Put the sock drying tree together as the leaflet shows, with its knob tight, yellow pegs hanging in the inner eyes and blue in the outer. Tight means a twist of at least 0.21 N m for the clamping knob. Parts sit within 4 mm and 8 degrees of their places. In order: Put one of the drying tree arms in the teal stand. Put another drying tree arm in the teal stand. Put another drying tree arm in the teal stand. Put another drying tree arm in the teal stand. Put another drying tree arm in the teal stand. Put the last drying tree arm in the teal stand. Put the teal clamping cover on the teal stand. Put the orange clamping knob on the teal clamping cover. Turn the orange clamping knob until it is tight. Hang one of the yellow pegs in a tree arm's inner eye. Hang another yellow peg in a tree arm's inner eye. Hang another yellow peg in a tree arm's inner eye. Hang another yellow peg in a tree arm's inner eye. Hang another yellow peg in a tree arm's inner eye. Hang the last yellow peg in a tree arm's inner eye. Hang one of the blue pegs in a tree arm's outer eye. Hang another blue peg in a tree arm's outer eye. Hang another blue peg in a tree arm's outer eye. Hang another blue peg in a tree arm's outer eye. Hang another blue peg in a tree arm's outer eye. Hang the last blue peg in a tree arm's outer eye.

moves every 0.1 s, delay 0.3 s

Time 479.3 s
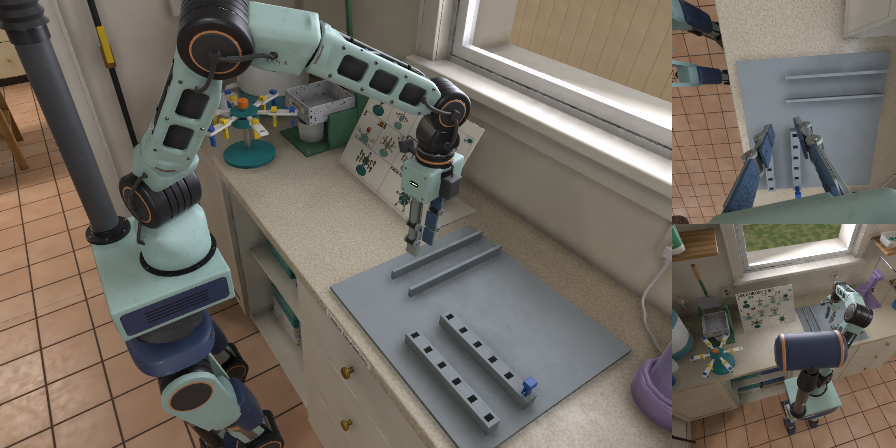C539 R542646419500600500577500564036e462543402

R529505461500507499500
R528505461
R529505461
R529505461
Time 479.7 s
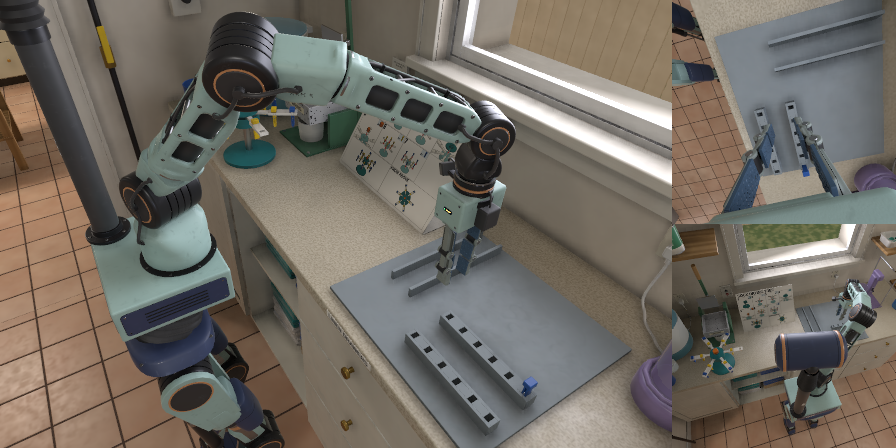C539 R554648401500600500586500551036e470551396

R529505462e523531488
R530505462e525537489
R530507461e527541494
R526512465e527544498
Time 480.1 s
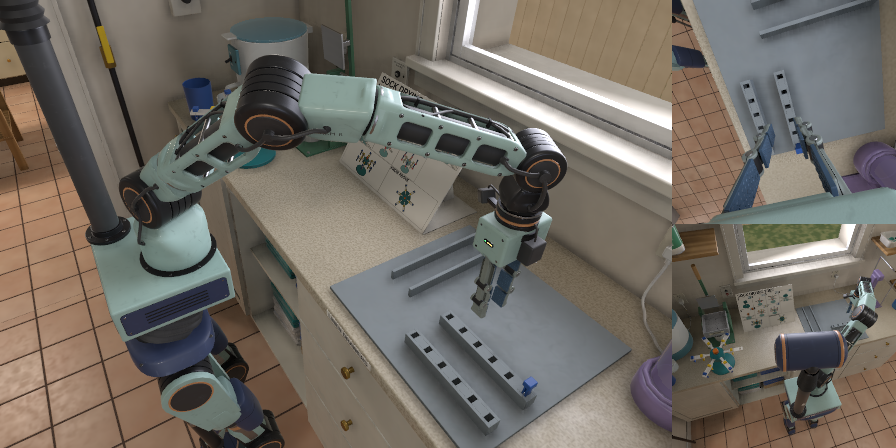C539 R567650384500600500587500550036e479562390

R522519471e525546501
R515525479e518538501
R509526489e510523500
R505521496e504511499
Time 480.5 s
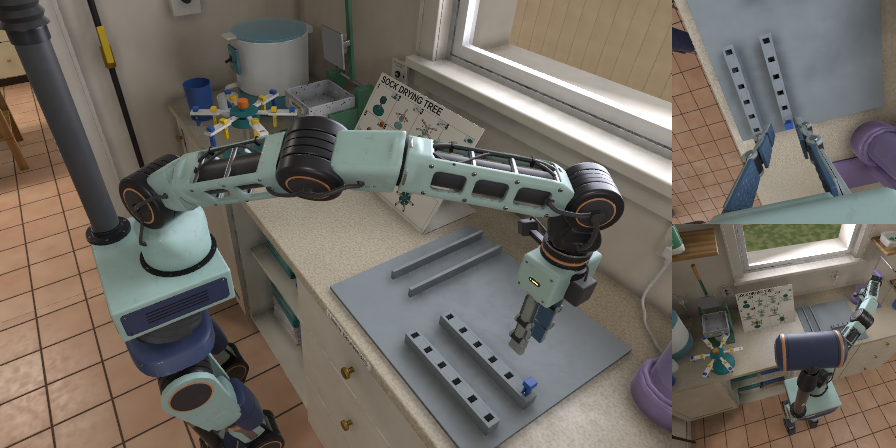C539 R578655368500600500587499550036e491580387

R502515499e501503498
R501509500e499500498
R501504500e500500498
R501502500
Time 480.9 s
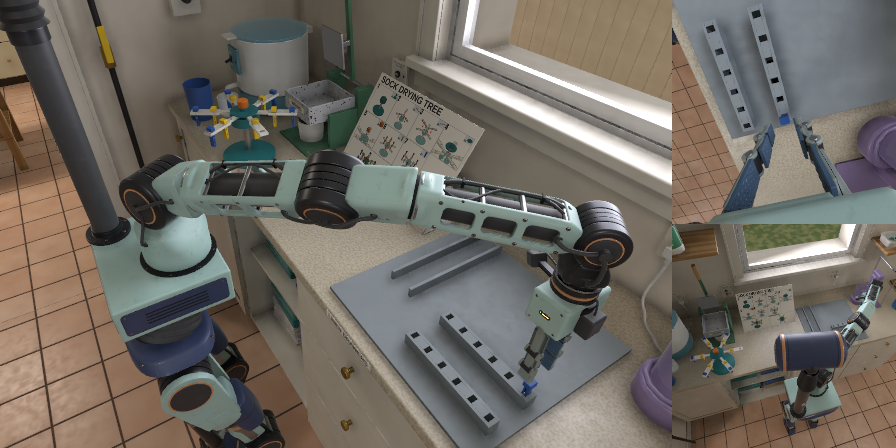C539 R582665363501600500587499550036e497593387

R500502500
hold
R500500500
hold
